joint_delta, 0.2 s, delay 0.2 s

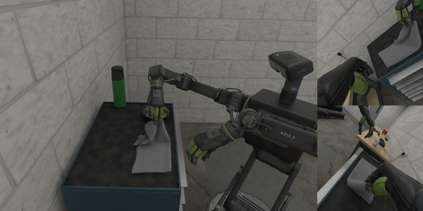R joints 114 79 -86 89 117 -81 -30, 448 -401 132, 6 7 -100, 71 70 10, 0, tips 12 41 124, 21 53 126, 3 54 126, -12 47 121, -28 49 109. L joints 112 12 -89 80 89 -57 31, 535 -108 142, 12 -12 -99, -71 69 -17, 26, tips 15 -26 124, 21 -67 125, 4 -68 125, -13 -68 122, -27 -69 110. Torso joints 348. Camera 1040 188 673, -61 -62 -49, -72 70 2

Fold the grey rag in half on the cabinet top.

R458593491552500508444500t507535482i498477489m502488494r500500501l500500500 L500500500500500500499500t500500500i500499500m500500500l500500500
